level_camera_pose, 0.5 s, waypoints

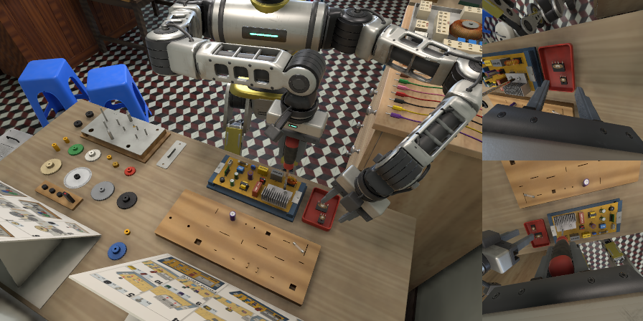R 100 493 424, 0 100 1, -91 0 42, 29. L 214 623 357, -31 94 15, 64 32 -69, 50. Base. Camera 673, -2 77 64, 100 2 0
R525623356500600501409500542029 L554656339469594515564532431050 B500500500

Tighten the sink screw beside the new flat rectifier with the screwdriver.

R526623355500600500405500470000 L553656339
